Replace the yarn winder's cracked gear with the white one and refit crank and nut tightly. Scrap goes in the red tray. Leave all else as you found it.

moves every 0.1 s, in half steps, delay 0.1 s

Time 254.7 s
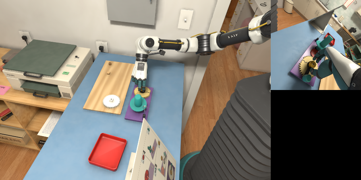C546 R512678435500600498480498402030t517524625i524569626m506568625r490543556l478542551e594629464

R503494495499588502500r500499506l500500504
R503496495499582502500i500499500l500500503
R503496495499580502500r500501504l500500502
R501498496500580500500r500500502
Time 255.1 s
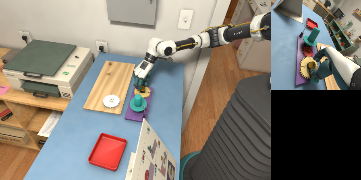C546 R513678435498600498427497431033t516523624i523571625m506571625r490540563l478540557e608626474

R500498497502584501500r500500502l500500501
R501498496502594501500l500500501
R502498497502602501500r500500501
R501498496501608498500
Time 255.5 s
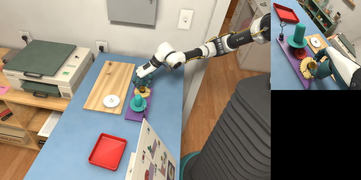C546 R513678434497600498403496475033t516523624i524571625m506571625r490540565l478540558e615638465

R500500497501610498500l501499501
R500502497501610498500
R501508496504604498500
R502514494504586498500
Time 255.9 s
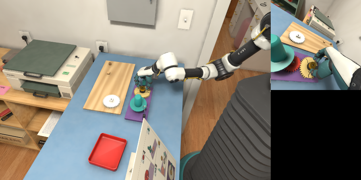C546 R513678434496600500416497554033t516523624i524571625m506571625r490540566l479539560e612653437

R503516495502562497500
R504510498501532498500
hold
R501498498
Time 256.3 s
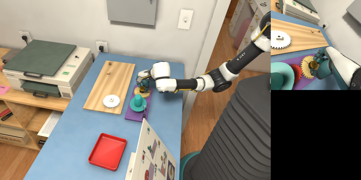C546 R513681434498600502448497585033t516523624i524571625m506571625r490540566l479539560e605654422

hold
Rt499503500i500498500m501497500
Rt499510500i500490500m501495500
R501498498500496500500t500505500i500492500m500495500
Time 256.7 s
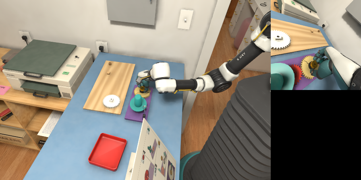C546 R513681434498600503449497586033t516523624i524571625m506571625r490540566l479539560e604654422

R503498500500494500500t500505500m500494500
R503498500500494500500t500503499i500498499m500498499
R501496498500492500500t500508497i499496498m500497498r500500498l500500498
R502496497500486500500t501513496i499493498m500496498r500500497
